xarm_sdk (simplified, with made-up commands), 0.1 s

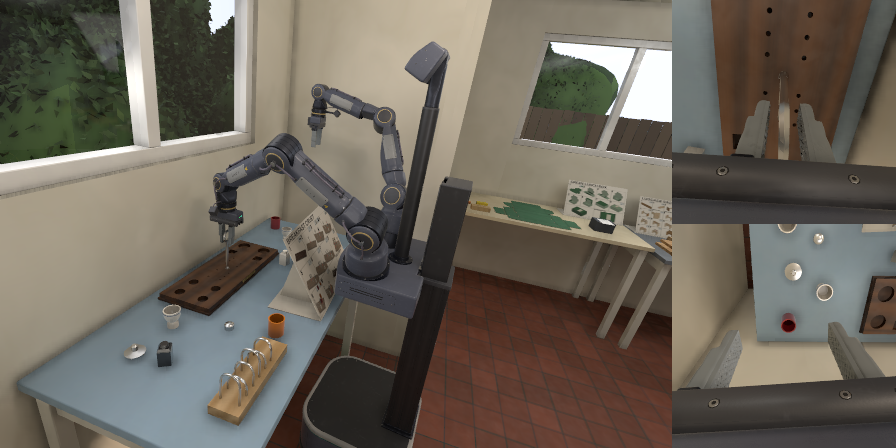R 500 -320 464, 0 0 -100, -18 98 0, 77. L 583 212 148, 0 0 -100, 100 9 0, 25. Base. Camera -174 1153 721, 31 -87 -37, -92 -38 11
right.set_servo_cartesian([500.0, -319.8, 464.2, 179.9, 0.3, -169.7])
right.set_gripper_position(595)
left.set_servo_cartesian([582.7, 211.7, 147.8, 180.0, 0.3, 94.9])
left.set_gripper_position(190)
base.move(0.0, 0.0, 0.0)

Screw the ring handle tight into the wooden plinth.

right.set_servo_cartesian([500.0, -319.9, 464.2, 179.9, 0.3, -169.7])
right.set_gripper_position(596)
left.set_servo_cartesian([582.8, 211.7, 148.5, 180.0, 0.3, 94.9])
left.set_gripper_position(209)
base.move(0.1, -0.1, 0.0)
